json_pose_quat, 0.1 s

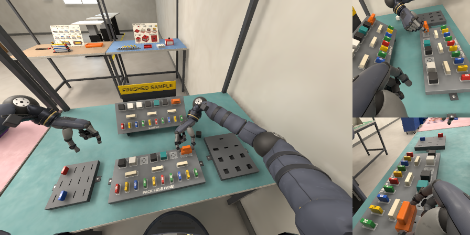R 414 -43 69, -72 -15 -68, -19 98 -1, 29, tips 15 17 124, 15 76 125, 7 45 62, -10 43 56, -22 42 51. L 387 354 140, -37 -20 -91, -49 87 0, 42, tips 15 -8 124, 15 -86 125, 6 -44 74, -10 -40 66, -22 -39 59. Base. Head 0 45. Camera 132 1 552, 71 0 -71, 0 -100 0
{"right": {"position": [0.414, -0.043, 0.069], "rotation": [0.396, 0.086, -0.913, 0.043], "gripper": 0.029, "thumb": [0.015, 0.017, 0.124], "index": [0.015, 0.076, 0.125], "middle": [0.007, 0.045, 0.062], "ring": [-0.010, 0.043, 0.056], "little": [-0.022, 0.042, 0.051]}, "left": {"position": [0.387, 0.354, 0.140], "rotation": [0.210, 0.246, -0.945, 0.053], "gripper": 0.042, "thumb": [0.015, -0.008, 0.124], "index": [0.015, -0.086, 0.125], "middle": [0.006, -0.044, 0.074], "ring": [-0.010, -0.040, 0.066], "little": [-0.022, -0.039, 0.059]}, "base": [0.000, 0.000, 0.000], "head": [0.002, 0.786]}

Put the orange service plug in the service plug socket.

{"right": {"position": [0.415, -0.043, 0.067], "rotation": [0.396, 0.084, -0.914, 0.042], "gripper": 0.013, "thumb": [0.016, 0.034, 0.121], "index": [0.017, 0.059, 0.122], "little": [-0.021, 0.041, 0.052]}, "left": {"rotation": [0.211, 0.245, -0.945, 0.052], "gripper": 0.041, "index": [0.015, -0.085, 0.125], "middle": [0.006, -0.043, 0.075], "little": [-0.021, -0.039, 0.059]}}
